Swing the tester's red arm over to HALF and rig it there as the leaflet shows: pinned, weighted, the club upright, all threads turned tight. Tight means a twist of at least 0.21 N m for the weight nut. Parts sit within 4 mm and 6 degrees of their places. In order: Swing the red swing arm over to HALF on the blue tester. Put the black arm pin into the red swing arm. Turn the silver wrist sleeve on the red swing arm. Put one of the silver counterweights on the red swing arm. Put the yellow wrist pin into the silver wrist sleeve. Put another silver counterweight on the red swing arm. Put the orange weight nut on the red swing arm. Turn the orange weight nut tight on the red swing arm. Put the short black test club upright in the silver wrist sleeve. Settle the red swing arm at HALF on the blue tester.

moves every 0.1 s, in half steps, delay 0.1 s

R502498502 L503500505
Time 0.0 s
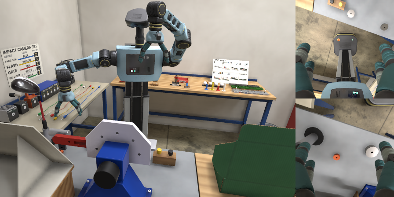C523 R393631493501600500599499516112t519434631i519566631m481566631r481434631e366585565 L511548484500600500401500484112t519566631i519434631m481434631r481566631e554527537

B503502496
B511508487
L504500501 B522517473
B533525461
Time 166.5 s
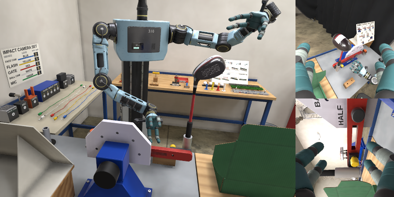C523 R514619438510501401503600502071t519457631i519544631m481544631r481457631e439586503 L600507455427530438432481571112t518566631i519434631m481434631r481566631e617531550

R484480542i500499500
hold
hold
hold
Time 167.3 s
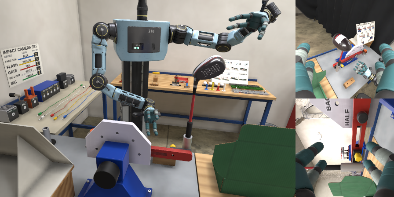C523 R512616443510500401503600500070t519457631i519544631m481544631r481457631e436587505 L600507455427530438432481571112t518566631i519434631m481434631r481566631e617531550

R498500502
hold
hold
hold
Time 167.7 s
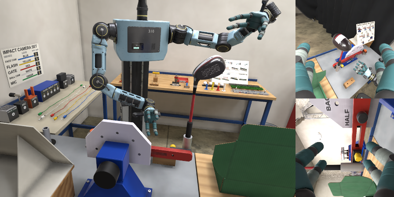C523 R512616443510500401503600500070t519457631i519544631m481544631r481457631e436587505 L600507455427530438432481571112t518566631i519434631m481434631r481566631e617531550

done
